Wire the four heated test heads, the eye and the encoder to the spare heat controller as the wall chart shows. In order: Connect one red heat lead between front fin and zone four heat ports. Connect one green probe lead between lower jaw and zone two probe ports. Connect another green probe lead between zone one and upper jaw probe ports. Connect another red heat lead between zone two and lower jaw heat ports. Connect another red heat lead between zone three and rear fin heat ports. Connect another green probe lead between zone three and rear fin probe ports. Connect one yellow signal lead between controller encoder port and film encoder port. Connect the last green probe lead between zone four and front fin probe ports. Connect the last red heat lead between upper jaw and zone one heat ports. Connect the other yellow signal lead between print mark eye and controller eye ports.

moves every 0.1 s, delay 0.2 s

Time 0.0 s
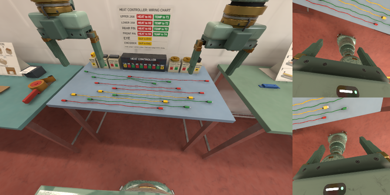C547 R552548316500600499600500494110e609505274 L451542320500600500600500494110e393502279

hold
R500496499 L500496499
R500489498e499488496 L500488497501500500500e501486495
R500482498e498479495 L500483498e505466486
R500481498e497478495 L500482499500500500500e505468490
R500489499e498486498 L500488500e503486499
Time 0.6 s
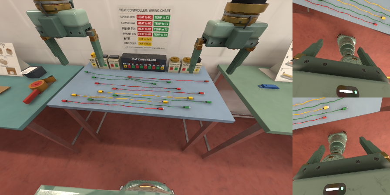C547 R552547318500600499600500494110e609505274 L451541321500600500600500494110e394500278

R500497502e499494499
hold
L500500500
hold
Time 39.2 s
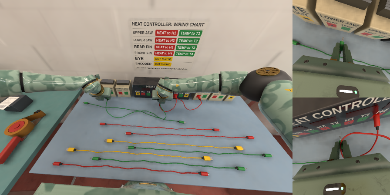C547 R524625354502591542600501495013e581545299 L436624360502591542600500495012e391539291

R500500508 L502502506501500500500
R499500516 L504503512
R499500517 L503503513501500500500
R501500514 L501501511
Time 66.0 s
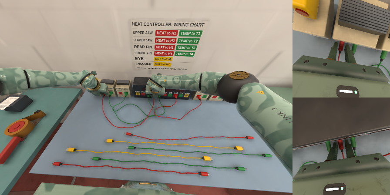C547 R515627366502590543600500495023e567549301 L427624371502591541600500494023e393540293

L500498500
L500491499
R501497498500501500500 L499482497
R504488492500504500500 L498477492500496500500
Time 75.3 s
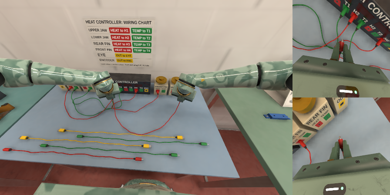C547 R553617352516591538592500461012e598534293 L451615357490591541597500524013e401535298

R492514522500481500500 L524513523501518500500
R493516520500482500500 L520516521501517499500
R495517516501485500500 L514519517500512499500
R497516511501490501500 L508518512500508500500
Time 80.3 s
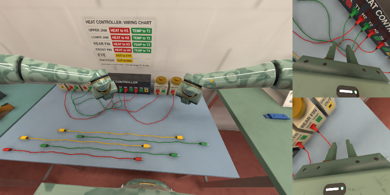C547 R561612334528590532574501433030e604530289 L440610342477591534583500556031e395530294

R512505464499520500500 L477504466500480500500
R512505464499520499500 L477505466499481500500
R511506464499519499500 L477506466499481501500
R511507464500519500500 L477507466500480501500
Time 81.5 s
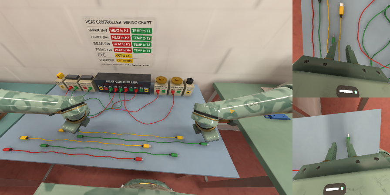C547 R574621292542591502503501400030e615539281 L413620302459591507515499599031e376537275

R502505493 L496504493
hold
hold
hold
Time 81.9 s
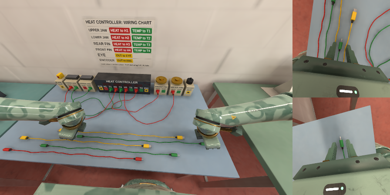C547 R575624287542591497494500400030e616541280 L411623298457590503506500600031e375539273

hold
hold
L501500500
hold
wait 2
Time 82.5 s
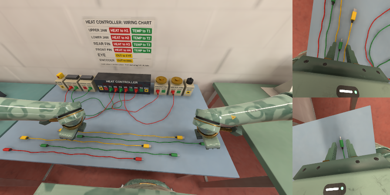C547 R575624287542591497495500400030e616541280 L411623298457590503507500600031e375539274

R500511501500500500497 L500511500500500499490
R499522502 L501523501
R499524502 L501525501
R500519501 L500520500
R501512499 L500512499
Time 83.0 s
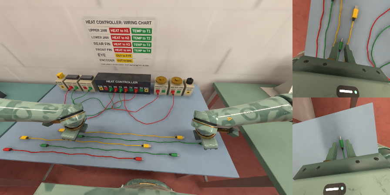C547 R575631288542590497494499400027e614546281 L411630298458591502506500600021e377542276

R500506499 L500505499
hold
hold
R500500500501501500473 L500500499500500500480
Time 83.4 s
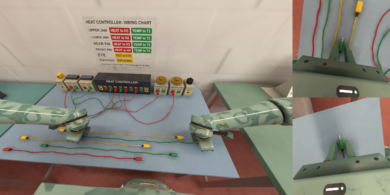C547 R575635288542591497494499400027e614548282 L411634298458591503507500600021e377544277

hold
hold
hold
hold
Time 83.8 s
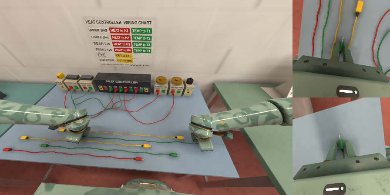C547 R575635288542591498494500400027e614548282 L411634298458591503507500600012e377544277

hold
R500498500500499500500 L501498501
R500488503500496500500 L503487504500503500500
R499477506500493500500 L506474507500507500500
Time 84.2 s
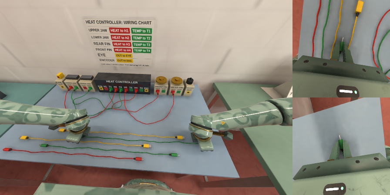C547 R575635288542591498494500400013e614548282 L411634298458591503507500600012e378544277

R497472512500488500500 L512470513500512500500
R496473519500483500500e499480501 L518473520500516501500
R496477525500481500500 L523477526500519501500e515483518
R495481529500481500500 L526481529501520500500e516484518
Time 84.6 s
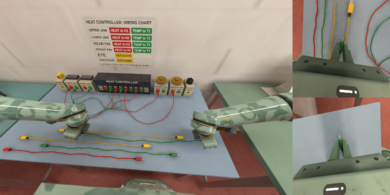C547 R574624294542591505512500401013e614540282 L416622304459591509523500597012e379538279

R494484531500481499500 L527485529501519500500e517487518
R494487531500480499500 L527488529500519500500e517490517
R493489533500480500500 L527490530500520499500e518493515
R493491534500481501500 L528492531500520499500
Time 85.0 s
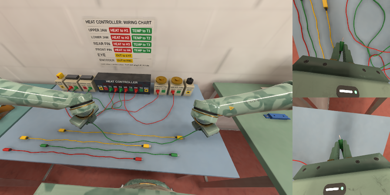C547 R572618305540590515536500407013e612533283 L426616315462590520547500588012e387532287

R493493534501481500500 L528494530501520500500
R493496534501481500500 L528496530501519500500
R493497534500480500500 L528497531501519499500
R492498534500480500500 L529498531500520499500
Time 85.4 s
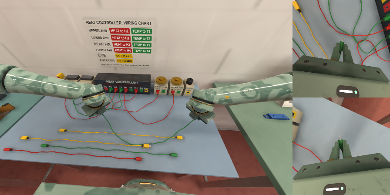C547 R568615322533591527564500423013e610530284 L439614330470590531573500568012e395530293

R492500533501481500500 L529499530500520500500
R493502533501481501500 L528501530501519500500
R493503533500481501500 L527503530501519499500
R492505533500480500500 L527505530501520499500
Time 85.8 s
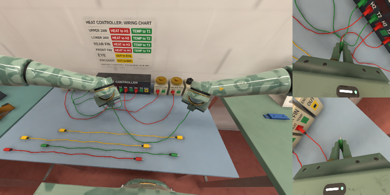C547 R565615336523591535584500445013e608531286 L451613344481591538590501545012e403531299

R492507533501480500500 L527507530501520500500
R493510532501481501500 L526509530501519500500
R494513529500481501500 L525512529500519499500
R494516527500481500500 L523516528500519499500
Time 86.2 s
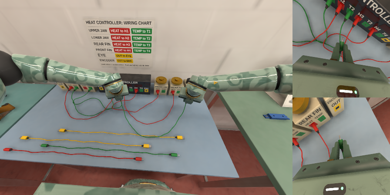C547 R562618349514591540595500468013e605534288 L462616355491591541598501520012e411535303

R495518522501485500500 L516519523501514500500
R497518515501491500500 L509519516501509500500
R500511507501496500500 L504512508
R500504501
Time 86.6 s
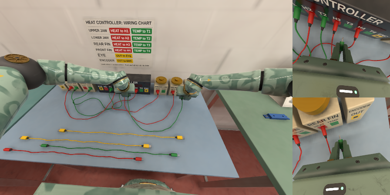C547 R560626360503591542600500493013e601540291 L471624367502591542600500495012e418542306

L499500499
hold
hold
hold
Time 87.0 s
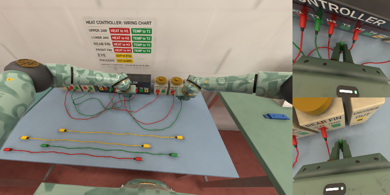C547 R560627361503590543600500494013e601541291 L471625368502591542600500494012e419543306

hold
L499500499
R500499500
hold
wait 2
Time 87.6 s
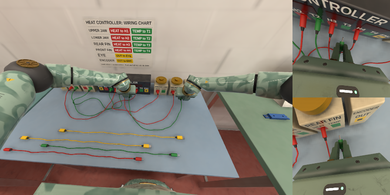C547 R560627361503591542600500494013e601541291 L471625368502591542600500495012e419543306

R499500507 L500499507499502500500
R498500514 L501499514499503500500
R498500515 L501499515
R499499513 L501499512
R501498510 L501499509
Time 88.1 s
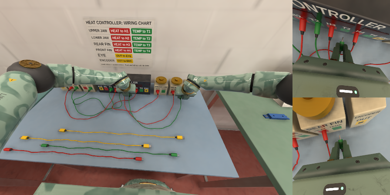C547 R560628366503591542600500494013e598543293 L471625372503591541600500492012e421544306

R501499508 L501500508
R501499509501500500500 L501500509501500500500
R501499510 L500500511
R501499513502500500500 L500501513
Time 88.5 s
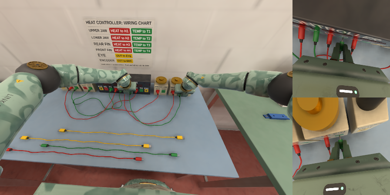C547 R560628369503591542600500494013e596544294 L472625376503591541600500492012e424545307

R501499513 L500501513502500500500
R501499512 L500501512
R501499509 L500501508
R501499502501500500500 L500501502501500500500
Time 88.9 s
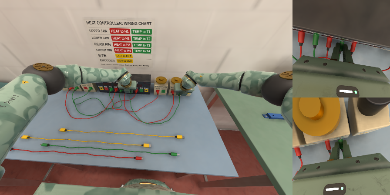C547 R560628373503591542600500494013e593545296 L472625380503591542600500492012e426547308

R500499498 L499500498500500500500
R500499497500500500500 L499500497
hold
hold
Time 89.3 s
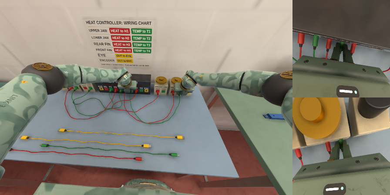C547 R560627371502591542600500494013e594544294 L472625378504591542600500492012e424546307

R500499497500500500511 L499500498499500500511
hold
hold
hold
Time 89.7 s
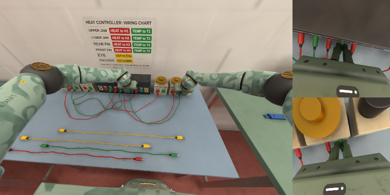C547 R560627371502591542600500494024e595544294 L471625378504591541600500492023e424546307

R500498500 L500498500
R500491499 L501491499
R500482496 L499482496
R499476489500504500500 L492474488501497500500
